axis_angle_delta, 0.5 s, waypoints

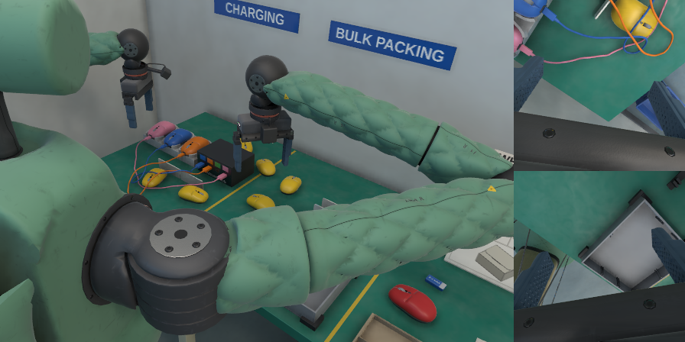R 518 -195 237, 1 0 -100, 60 -80 0, 103. L 683 248 194, 0 0 -100, -98 -18 0, 110. Base. Camera -251 -452 750, 79 27 -55, 35 -93 4

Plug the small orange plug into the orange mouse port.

right position: -4.3 -7.2 0.4; rotation: 0.03 0.07 -1.00 9.1; gripper: 11.0
left position: -0.1 -0.1 -0.2; rotation: 0.36 0.93 -0.09 0.1; gripper: 11.0
base: 0.0 0.0 0.0
